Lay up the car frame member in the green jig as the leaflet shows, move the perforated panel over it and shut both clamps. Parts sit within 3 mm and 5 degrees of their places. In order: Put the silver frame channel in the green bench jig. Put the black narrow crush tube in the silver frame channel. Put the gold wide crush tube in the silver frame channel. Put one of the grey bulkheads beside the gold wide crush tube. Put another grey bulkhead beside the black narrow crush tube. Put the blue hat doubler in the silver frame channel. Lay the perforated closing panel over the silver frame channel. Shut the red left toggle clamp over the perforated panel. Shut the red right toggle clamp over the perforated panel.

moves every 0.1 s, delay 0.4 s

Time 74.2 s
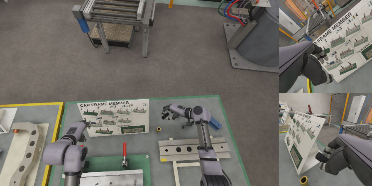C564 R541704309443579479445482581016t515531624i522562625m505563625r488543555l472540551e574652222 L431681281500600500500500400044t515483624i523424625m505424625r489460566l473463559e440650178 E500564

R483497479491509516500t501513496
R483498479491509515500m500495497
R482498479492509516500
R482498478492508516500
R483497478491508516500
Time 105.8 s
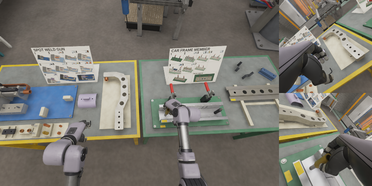C565 R542711319500600502445498584019t515528624i522562626m505562626r488542557l472539552e546654221 L425682279500600500500500400044t515483624i523424625m505424625r489460566l473463559e434651177 E500564

R500505500
R500505500
R500506500
R500506501
R500505501
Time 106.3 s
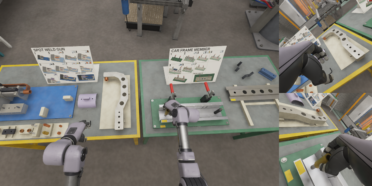C565 R542715319500600502446498584019t515528624i522562625m505562626r488542557l472539552e546654221 L425682279500600500500500400044t515483624i523424625m505424625r489460566l473463559e434651177 E500564

R500505500
R500505500
R500505500
R500505500
R500505500
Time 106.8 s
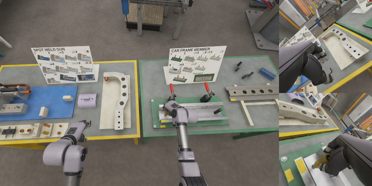C565 R542718320500600502445498584019t515528624i522562625m505562626r488542557l472539552e547654222 L425682279500600500500500400044t515483624i523424625m505424625r489460566l473463559e434651177 E500564

R500505500
R500506500
R500506500
R500506500
R500505500
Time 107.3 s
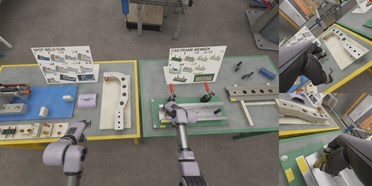C565 R542721319499600502446498584019t515528624i522562625m505562626r488542557l472539552e547653222 L425682279500600500500500400044t515483624i523424625m505424625r489460566l473463559e434651177 E500564

R500505500
R500504501
R500503501
R500502500
R500501500
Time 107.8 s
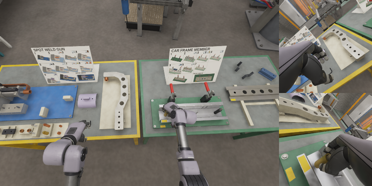C565 R542724319500600502445498584019t515528624i522562625m505562626r488542557l472539552e547653223 L425682279500600500500500400044t515483624i523424625m505424625r489460566l473463559e434651177 E500564

R500502500t501507499m500496498
R500502500
R500499500
hold
hold
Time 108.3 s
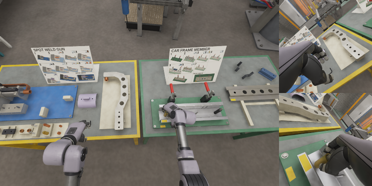C565 R542725320500600502446498584019t515528624i522562625m505562626r488542557l472539552e547653224 L425682279500600500500500400044t515483624i523424625m505424625r489460566l473463559e434651177 E500564

hold
R500500500
hold
Rt501506498i500497499m500497499
Rt500503500i500499500m500499500
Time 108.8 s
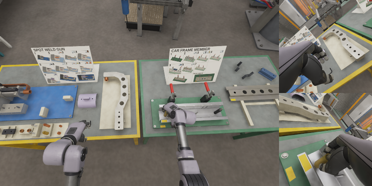C564 R550719317500600502446498584019t515528625i522562625m505561625r488542557l472539552e554647221 L433676277500600500500500400044t515483624i523424625m505424625r489460566l473463559e441645175 E500564

Rt500499500i500501500m500501500
hold
Rt500499500i500501500
Rt500499500i500501500m500501500
Rt500498500i500502500m500502500
Rt500496500i501506500m500507500r500499502l500499501
Rt500497500m500508500r500499505l500499504
Rt500499500m500509500r500499506l500499505
Rt500501500i500501500r500499505l500499505
Rm500508501r500499504l500499504
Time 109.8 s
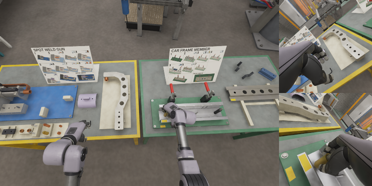C565 R542725319500600502446498584026t515524625i522566626m505564625r488542558l472539552e547653224 L425682279500600500500500400044t515483624i523424625m505424625r489460566l473463559e434651177 E500564

hold
Rm500508502
Rm500508502
hold
Rm500509502
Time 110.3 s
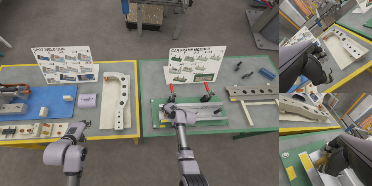C564 R550719317500600502446498584030t515524625i523570626m505568624r489540566l473537559e554647221 L433676277500600500500500400044t515483624i523424625m505424625r489460566l473463559e441645175 E500564

hold
R499494502
R499487502
R499478503m500507502
R500471500m500497500
R500464499499496500500m500494499
R500459500499492500500m500493499
R501461501499490499500
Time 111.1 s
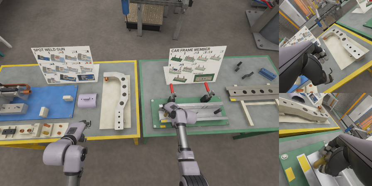C565 R542720320499600502446498584034t515524625i523570626m505576626r489540566l473537559e547654222 L425682279500600500500500400044t515483624i523424625m505424625r489460566l473463559e434651177 E500564

R501466500499490499500
R500475500499492500500
R500481501499495501500
R500490500499497500500
R500496500
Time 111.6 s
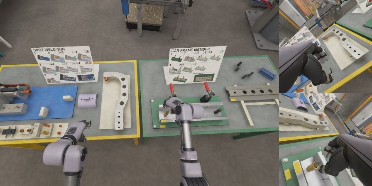C565 R543701319501600501436499577031t515524625i523570626m505569626r489540566l473537559e548654222 L425682279500600500500500400044t515483624i523424625m505424625r489460566l473463559e434651177 E500564

hold
hold
hold
B501498500
B504494500
B507489500
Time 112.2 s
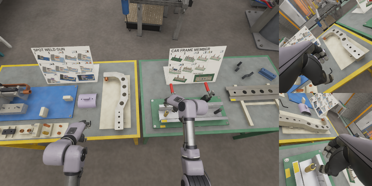C565 R543696319500600501432500573031t515524625i523570626m505569626r489540566l473537559e549653224 L425682279500600500500500400044t515483624i523424625m505424625r489460566l473463559e434651177 E500564

R501499501 B511484500
B514479500
B517475500
B519470500
B522465500
B525461500
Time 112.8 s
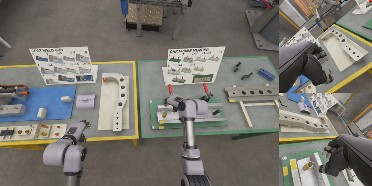C564 R547694316500600500432500573031t515524625i523570626m505569626r489540566l473537559e555651222 L430681276500600500500500400044t515483624i523424625m505424625r489460566l473463559e440649175 E500564

B528458500
B531453500
B532450500
B534448500
B537444500
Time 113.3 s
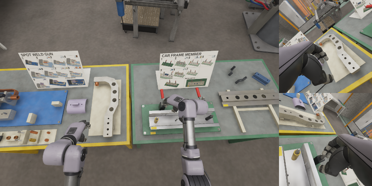C564 R552693324500600501431500573031t515524625i523570626m505569626r489540566l473537559e561650231 L435679284500600500500500400044t515483624i523424625m505424625r489460566l473463559e446647183 E500564

B538441500
B539439500
B540439500
B541437500
B541436499
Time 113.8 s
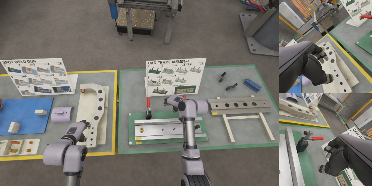C564 R554695323500600501431500573031t515524625i523570626m505569626r489540566l473537559e564652230 L437681283500600500500500400044t515483624i523424625m505424625r489460566l473463559e449650182 E500564

B542436499
B542436500
B542435500
B541436500
B541437500
